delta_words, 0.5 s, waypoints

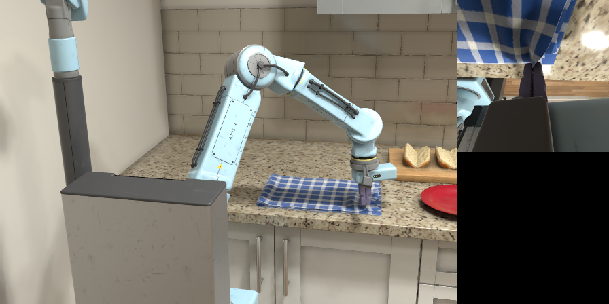R 330 591 1354, 6 100 0, 99 -6 8, 1. Base. Camera 1541, -1 32 95, 100 3 0

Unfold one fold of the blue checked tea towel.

R left 8 up 23 away 3 tipaway 0 close 1
